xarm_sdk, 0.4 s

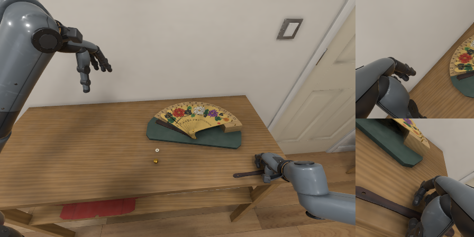R 461 -278 3, 0 0 -100, 100 6 0, 13, tips 17 26 108, 26 66 109, 6 44 72, -13 41 65. L 516 319 345, 0 0 -100, -100 0 0, 96, tips 17 13 122, 29 -106 123, 6 -107 125, -18 -107 121. Base. Head 8 45. Camera 130 12 595, 70 10 -71, 14 -99 0
right.set_servo_cartesian([461.2, -277.6, 2.8, -180.0, 0.0, 93.4])
right.set_gripper_position(113)
right.move_thumb(17.2, 25.9, 108.2)
right.move_index(25.7, 66.2, 109.2)
right.move_middle(5.6, 44.1, 71.6)
right.move_ring(-13.2, 40.6, 64.7)
left.set_servo_cartesian([515.5, 319.0, 345.3, 180.0, 0.0, -90.0])
left.set_gripper_position(850)
left.move_thumb(16.8, 12.6, 122.0)
left.move_index(29.1, -106.0, 123.5)
left.move_middle(5.6, -106.9, 124.6)
left.move_ring(-18.0, -107.0, 121.0)
base.move(0.0, 0.0, 0.0)
head.move(8.3, 45.3)

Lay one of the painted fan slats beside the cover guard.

right.set_servo_cartesian([461.3, -277.6, 4.7, -180.0, 0.0, 93.4])
right.set_gripper_position(119)
right.move_thumb(17.3, 26.0, 108.2)
right.move_index(25.1, 66.4, 109.1)
right.move_middle(5.6, 44.1, 74.5)
right.move_ring(-13.3, 40.6, 65.9)
